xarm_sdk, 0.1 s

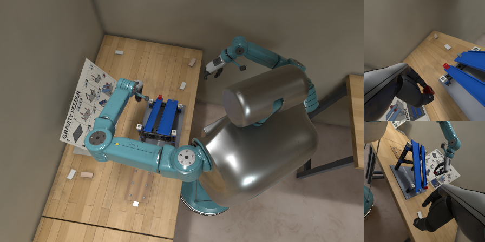R 410 -139 210, 0 0 -100, 25 97 0, 21, tips 15 22 125, 15 73 125, 6 43 74. L 502 227 175, -15 13 -98, -76 62 19, 7, tips 16 -30 124, 15 -61 126, 7 -45 63. Base. Camera -54 364 1282, 29 -22 -93, -50 -86 5
right.set_servo_cartesian([410.5, -139.2, 210.2, -179.9, 0.0, 165.4])
right.set_gripper_position(190)
right.move_thumb(15.4, 21.5, 124.5)
right.move_index(15.0, 72.7, 125.2)
right.move_middle(6.4, 43.2, 73.7)
left.set_servo_cartesian([502.2, 226.7, 174.8, 168.9, 0.3, -129.6])
left.set_gripper_position(65)
left.move_thumb(16.1, -30.3, 124.4)
left.move_index(15.4, -60.6, 125.8)
left.move_middle(6.9, -44.7, 62.8)
base.move(0.0, 0.0, 0.0)

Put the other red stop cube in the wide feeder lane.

right.set_servo_cartesian([410.5, -139.3, 210.2, -179.9, 0.0, 165.4])
right.set_gripper_position(193)
right.move_thumb(15.5, 21.6, 124.6)
right.move_index(15.1, 73.2, 125.4)
right.move_middle(6.4, 43.3, 73.9)
left.set_servo_cartesian([509.0, 184.8, 174.2, 162.3, 0.5, -129.6])
left.set_gripper_position(0)
left.move_thumb(17.0, -38.2, 122.4)
left.move_index(16.5, -52.5, 123.5)
left.move_middle(6.8, -44.7, 62.7)
base.move(-0.1, -0.1, 0.0)
